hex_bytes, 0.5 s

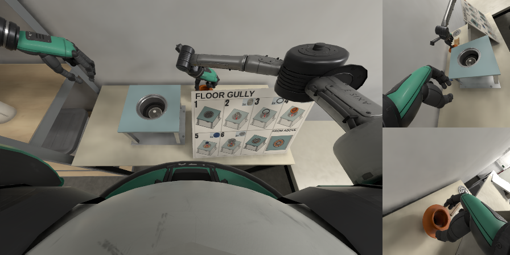R 69 484 455, 0 100 0, 91 0 42, 67, tips 15 6 124, 23 88 126, 6 88 125, -10 40 66, -22 39 59. L -341 298 319, 0 100 0, -87 0 -49, 18, tips 15 -30 125, 24 -63 125, 7 -63 126, -10 -40 66, -22 -39 59. Base. Head 0 62. Camera 572, 0 90 43, 100 0 0

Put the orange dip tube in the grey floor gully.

8067FD8888008008004C7800800800800800800800800800800800800800800800800800800800800800CF9800800800800800800800800800800800800800800800800800800800800
